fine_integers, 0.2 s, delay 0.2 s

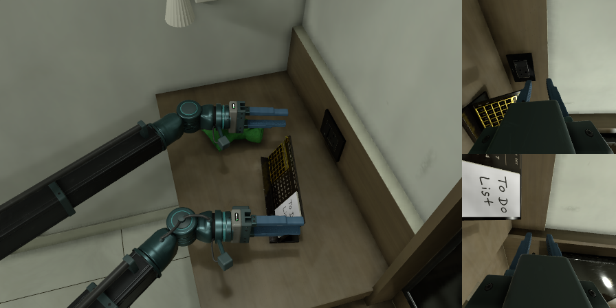R 718 -461 938, 53 -85 -4, 2 -4 100, 31. L 981 -301 936, 52 -85 -5, 4 -3 100, 31. Camera 309 -543 1706, 52 31 -80, 50 -86 0
71796,-46117,93755,15675,4518,4293,3100,98133,-30123,93559,15719,4568,4113,3061

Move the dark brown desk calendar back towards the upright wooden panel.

72435,-46550,89671,17351,5024,3961,3100,98552,-30687,89535,17414,5031,3843,3061
